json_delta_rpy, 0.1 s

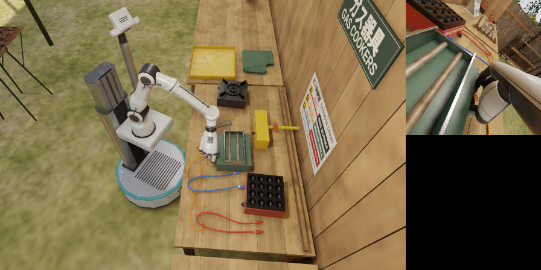R 605 2 855, 0 0 -100, 37 -93 0, 3, tips 29 47 155, 27 79 157, 9 65 89, -15 62 79, -31 60 72. Base. Camera 984 -760 2212, -31 52 -80, 88 48 -2

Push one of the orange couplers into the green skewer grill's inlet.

{"arm": {"position": {"x": 1.5, "y": 0.4, "z": 0.1}, "rotation": {"roll": 0.3, "pitch": 0.0, "yaw": -0.2}, "grip": 0.00}}
